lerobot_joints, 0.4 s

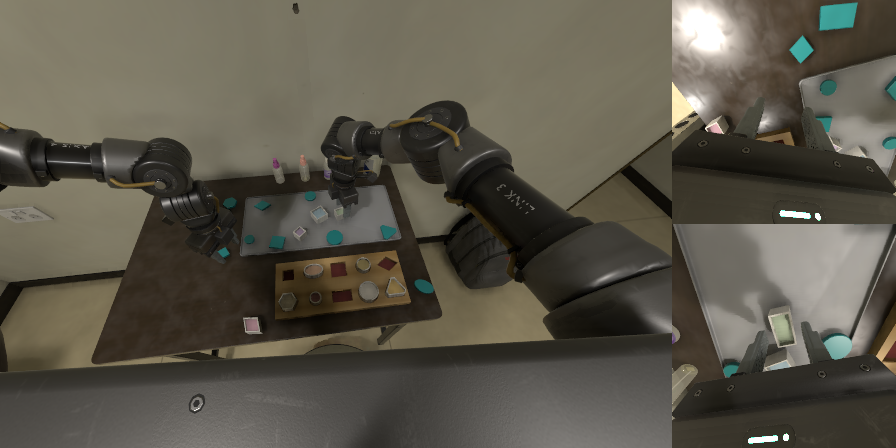R joints 84 -7 -125 48 -60 17 42, 612 -52 49, 0 0 -100, -94 -33 0, 47. L joints 93 39 -117 117 -66 -9 51, 439 272 111, 0 0 -100, 91 -41 0, 52. Torso joints 755. Base. Camera 121 -3 688, 56 -3 -83, -5 -100 0
{"right_j1.pos": 84.1, "right_j2.pos": -7.3, "right_j3.pos": -124.8, "right_j4.pos": 47.6, "right_j5.pos": -59.6, "right_j6.pos": 17.3, "right_j7.pos": 42.0, "right_grip.pos": 43, "left_j1.pos": 93.1, "left_j2.pos": 39.1, "left_j3.pos": -117.1, "left_j4.pos": 117.2, "left_j5.pos": -66.2, "left_j6.pos": -9.3, "left_j7.pos": 51.3, "left_grip.pos": 47, "t1.pos": 754.6, "forward.pos": 0.0, "left.pos": 0.0, "turn_left.pos": 0.0}

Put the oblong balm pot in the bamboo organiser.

{"right_j1.pos": 82.2, "right_j2.pos": -8.2, "right_j3.pos": -125.9, "right_j4.pos": 44.8, "right_j5.pos": -58.5, "right_j6.pos": 17.7, "right_j7.pos": 41.0, "right_grip.pos": 43, "left_j1.pos": 93.1, "left_j2.pos": 39.1, "left_j3.pos": -117.1, "left_j4.pos": 117.2, "left_j5.pos": -66.2, "left_j6.pos": -9.3, "left_j7.pos": 51.3, "left_grip.pos": 47, "t1.pos": 754.6, "forward.pos": 0.0, "left.pos": 0.0, "turn_left.pos": 0.0}
